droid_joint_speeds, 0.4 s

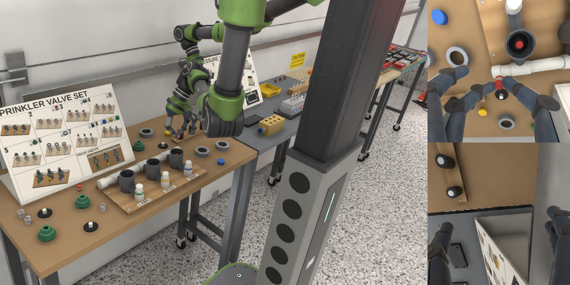R joints 0 49 27 0 -116 0, 643 -224 171, 0 0 -100, 100 0 0, 126, tips 0 -75 146, 12 74 147, -12 74 147. L joints -33 -1 98 -34 -103 -80, 416 64 127, -2 -10 -100, 29 95 -10, 26, tips 0 13 146, 12 -49 147, -12 -11 147. Torso joints 840. Camera -433 893 792, 55 -67 -50, -73 -67 11

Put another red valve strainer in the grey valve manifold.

[0.00, 0.00, -0.01, 0.00, 0.00, 0.00, 0.00, 0.000, 0.000, 0.000, 0.000, 0.000, 0.000, 0.000, 0.000, 0.000, 0.32, -0.25, 0.24, 0.00, 0.10, -0.14, 0.92, 0.000, 0.000, 0.000, 0.000, 0.000, 0.000, 0.000, 0.000, 0.000, 0.000]
